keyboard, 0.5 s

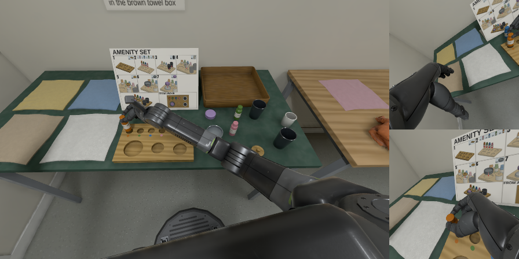R -299 477 422, -81 57 -11, -13 0 99, 8, tips 18 30 125, 18 61 126, 6 45 62, -10 43 56, -22 41 51. L -577 265 160, 0 100 0, 21 0 -98, 96, tips 15 12 123, 21 -106 124, 4 -106 125, -13 -107 122, -28 -104 102. Base. Head -12 52. Camera 593, 1 80 60, 100 -1 0

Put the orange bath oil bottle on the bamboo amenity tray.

R> f3 x8
